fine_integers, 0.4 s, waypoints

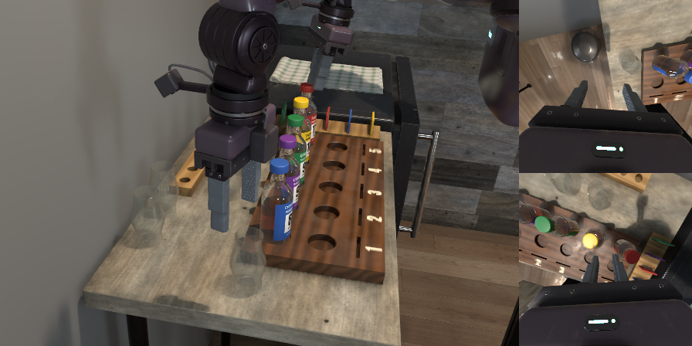R 426 -153 1051, 17 8 -98, 42 -91 0, 24. L 474 353 1056, 0 0 -100, -27 -96 0, 66. Base. Camera 351 894 1414, 15 -86 -49, -98 -19 4
42605,-15262,105074,-30153,-6639,-2864,2444,47367,35282,105648,31099,-4236,30,6556,0,0,0

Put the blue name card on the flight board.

38663,-21886,104678,-28114,-12930,-1602,2444,47339,35252,105656,31103,-4235,35,6556,-5,4,0
